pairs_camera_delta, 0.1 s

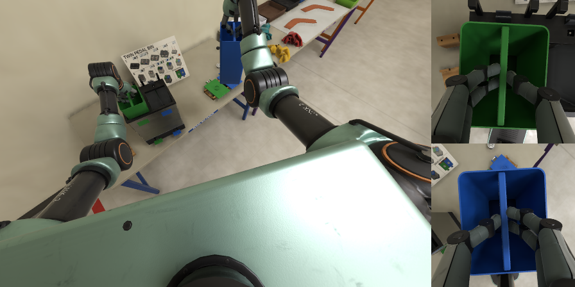R 75 -461 592, 4 0 100, 100 2 -4, 4, tips 0 -9 145, 12 12 146, -12 12 146. L -442 -233 737, -22 6 97, 87 -44 22, 4, tips 0 11 145, 12 -11 146, -12 -10 147. Base. Camera 922, 0 -41 -91

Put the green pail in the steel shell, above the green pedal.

R: position x=+0 y=+0 z=-1 grip=-4 thumb thumb_x=+0 thumb_y=+19 thumb_z=-10 index index_x=+0 index_y=-17 index_z=-8 middle middle_x=+0 middle_y=-18 middle_z=-9 | L: position x=+1 y=+3 z=+5 rotation rx=+0.1 ry=+0.0 rz=+0.0 grip=-4 thumb thumb_x=+0 thumb_y=-20 thumb_z=-10 index index_x=+0 index_y=+17 index_z=-8 middle middle_x=+0 middle_y=+18 middle_z=-9 | base forward=+0 left=+0 turn_left=+0.0
